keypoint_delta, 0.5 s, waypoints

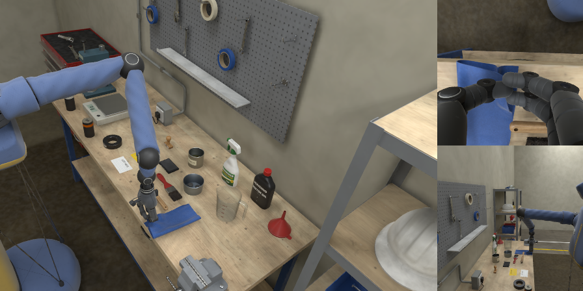R -197 1248 1033, 1 100 0, -60 0 80, 0, tips 0 -8 158, 15 -1 158, -15 5 161. Camera 1298, 6 61 79, 99 -10 0

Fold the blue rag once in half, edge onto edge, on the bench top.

R496499510501500495496500503t500512491i500493495m500488492
